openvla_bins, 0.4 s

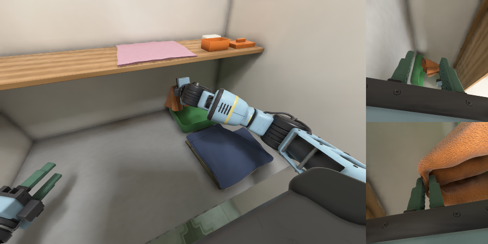R -23 -171 658, -29 -36 89, 14 90 41, 9. L -390 151 390, 8 -57 82, 21 -79 -57, 46. Base. Head -22 42. Camera 1327, 0 -74 -67

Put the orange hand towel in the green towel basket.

88 139 116 126 128 125 10 128 128 128 128 128 128 106 128 128 128 128 128
